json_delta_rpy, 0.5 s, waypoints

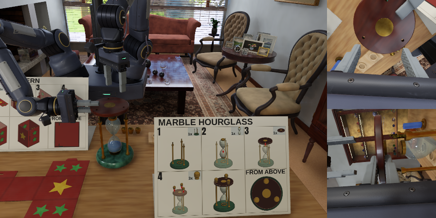R 476 94 226, -9 100 0, -1 0 -100, 12. L 456 164 303, 0 0 -100, -69 -72 0, 72. Base. Camera 1221 333 615, -89 0 -46, -2 100 3

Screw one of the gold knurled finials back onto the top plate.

{"right": {"position": {"x": 0.4, "y": 5.4, "z": -11.3}, "rotation": {"roll": 0.1, "pitch": 0.0, "yaw": 0.0}, "grip": 0.00}, "left": {"position": {"x": 0.1, "y": -0.2, "z": 0.0}}, "base": {"forward": 0.1, "left": 0.0, "turn_left": 0.0}}
